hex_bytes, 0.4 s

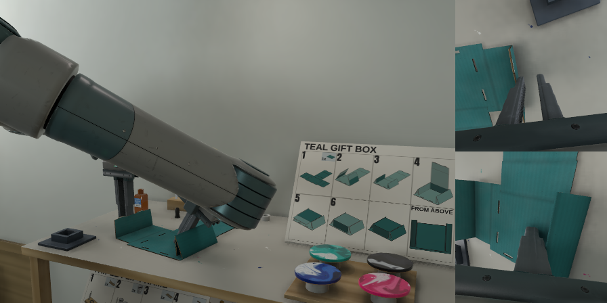R -133 406 1115, -45 83 33, 67 56 -49, 0. L -306 370 1235, 3 100 -2, -81 4 58, 22. Base. Camera 421, 0 15 99, 100 1 0

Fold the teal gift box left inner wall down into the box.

8018057FF800800800FFF7FC6C17047F280C800D31800800800
